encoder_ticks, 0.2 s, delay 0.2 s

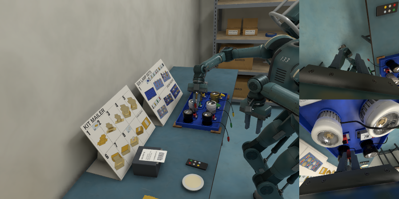R joints 76 34 -82 89 -88 58 -25, 533 -39 890, 14 54 -83, -97 26 0, 12. L joints 69 85 -56 132 -82 101 92, 310 335 979, 0 0 -100, 70 -71 0, 39. Torso joints 356. Base. Camera 576 1215 1605, 16 -87 -47, -99 -13 -10
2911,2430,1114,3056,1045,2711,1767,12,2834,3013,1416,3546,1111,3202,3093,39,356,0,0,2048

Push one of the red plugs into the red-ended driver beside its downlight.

2893,2419,1110,3024,1043,2697,1741,0,2834,3013,1416,3546,1111,3202,3093,39,356,0,0,2048
